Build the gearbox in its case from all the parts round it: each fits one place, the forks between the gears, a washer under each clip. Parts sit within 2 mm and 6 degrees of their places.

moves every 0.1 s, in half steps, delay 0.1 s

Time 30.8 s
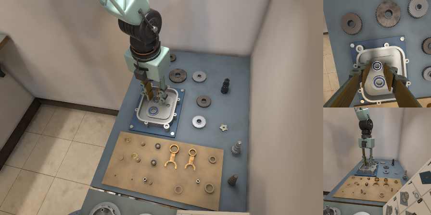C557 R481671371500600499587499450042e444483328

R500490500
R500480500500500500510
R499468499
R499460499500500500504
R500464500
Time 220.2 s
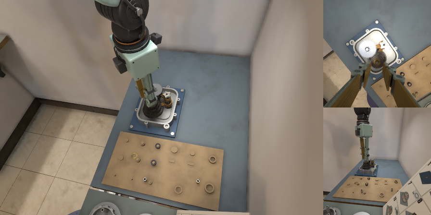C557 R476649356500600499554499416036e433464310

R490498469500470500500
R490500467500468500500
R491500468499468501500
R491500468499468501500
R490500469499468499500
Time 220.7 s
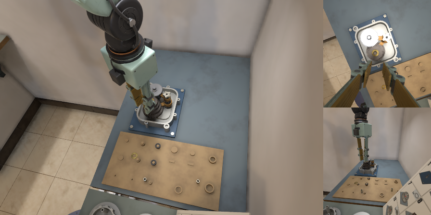C557 R473649349500600499573499431036e433461306

R487500470499468499500
R488500471499468501500
R490502469499468501500
R490504469499468501500
R487508470497468500500
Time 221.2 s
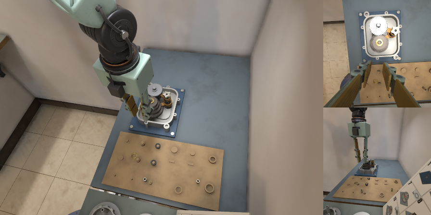C557 R471649340501600499591499459036e432459302

R490512469499468499500
R487514470500468500500
R485514468499468501500
R485516468499468501500
R488516468499468499500
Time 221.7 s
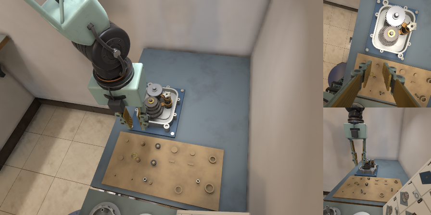C557 R468652332501600499599499489036e433458300

R491516468499468499500
R487516470499468501500
R488518471499468501500
R490518469500468500500
R488518471500468500500
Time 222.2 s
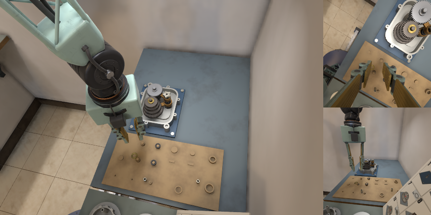C557 R464657324501600499598499520036e436460299

R488524471499468499500
R492532476499470499500
R495538482499472501500
R499540489499474501500
R498540493500480500500
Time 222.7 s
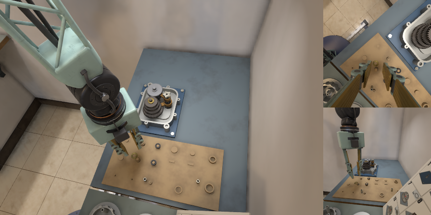C557 R462663318502600500589498545036e442464301

R501534496500488500500
R500522497500494500500
R499510499
hold
hold
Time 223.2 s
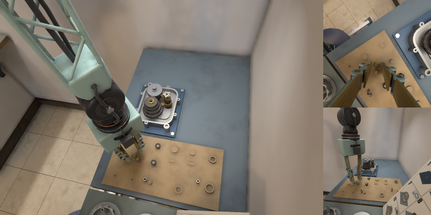C557 R462671317501600500582499557036e448470305

hold
R500504500
R500506500
R497512500
R497516500
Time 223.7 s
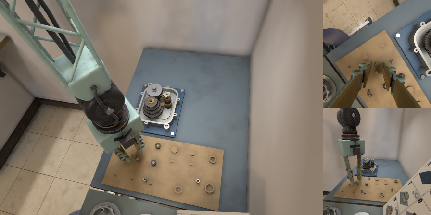C557 R462672317501600500582499557036e449470306

R500518500
R500516500
R500512500
R500510500
hold
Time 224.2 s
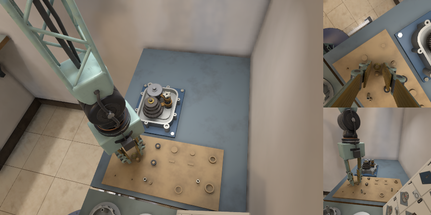C557 R461676317501600500582499557036e451474309

R500504500500500500500
hold
hold
R500504500500500500493
R500506500
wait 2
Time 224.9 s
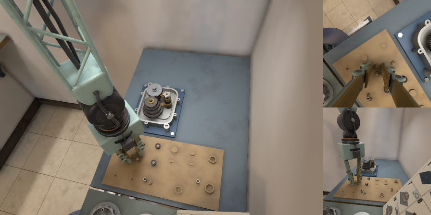C557 R461676317502600500582499557029e452474309

R501506501500500500496
R503506500
hold
hold
hold
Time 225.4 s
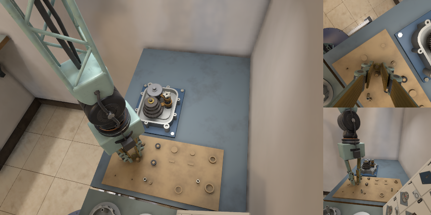C557 R461676317501600500582499557025e452474309

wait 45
R501506499500500500494
hold
R501506499500500500494
hold
R500508500
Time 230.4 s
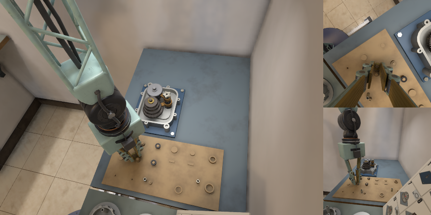C557 R462676317501600500582499557019e452474308

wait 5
R500506500
R500502500
R500500500
R500498500500500500512
hold
hold
hold
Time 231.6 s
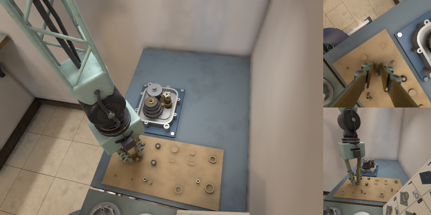C557 R462676317501600500582499557031e451474308

hold
R499502499
R499504499
R500506500
R500506500
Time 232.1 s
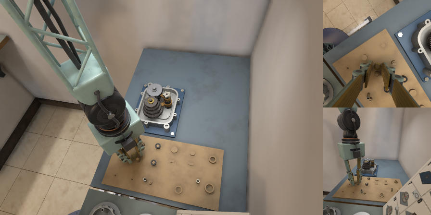C557 R462676317501600500582499557031e452474308

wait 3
R500506500500500500495
hold
hold
R501506501
hold
hold
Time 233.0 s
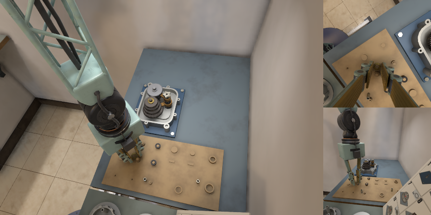C557 R462676317501600500582499557025e452474309

R501506501500500500496
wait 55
R500506500
R500502500
R500500500
R500498500500500500506
R500496500
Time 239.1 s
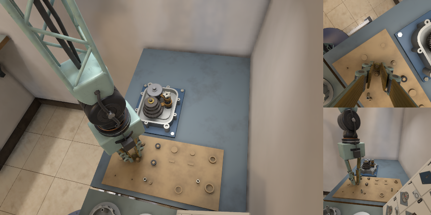C557 R462676317501600500582499557021e451474308

R500498500
hold
hold
R500502500
R500504500
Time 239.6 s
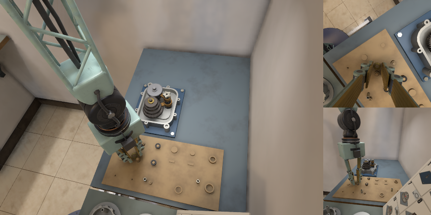C557 R462676317501600500582499557027e451474308

R501506501
R500508503
R500510500
R501512501
hold
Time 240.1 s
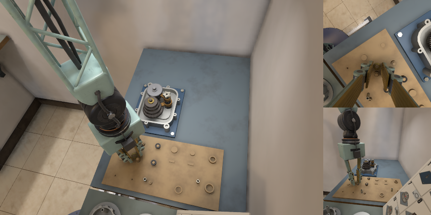C557 R462676317501600500582499557027e452474309

R501514501
hold
hold
R501514501500500500495
hold
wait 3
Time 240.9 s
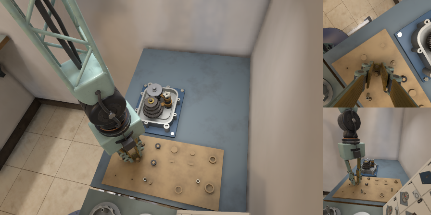C557 R462676317501600500582499557022e452474309

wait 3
R500510500
R500508500
R500504500
R500502497
hold
R501500499
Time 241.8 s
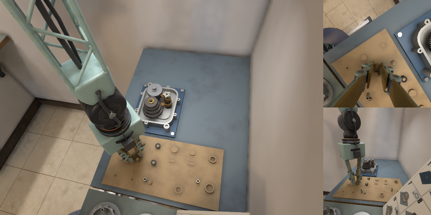C557 R462676317501600500582499557022e452474308

R500498500
R500498500
R500496500
R500494500
R500496500
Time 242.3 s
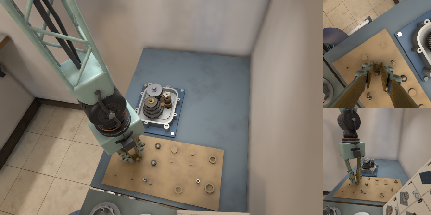C557 R462676316501600500582499557022e451473308

hold
hold
R500500500500500500504
R499502501
hold
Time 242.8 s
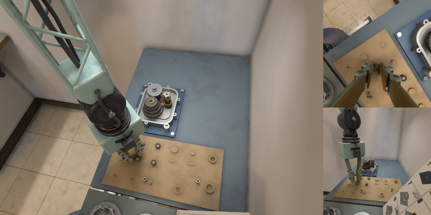C557 R462675317501600500582499557022e451473308

hold
hold
R500502500
R500506500
R501510499
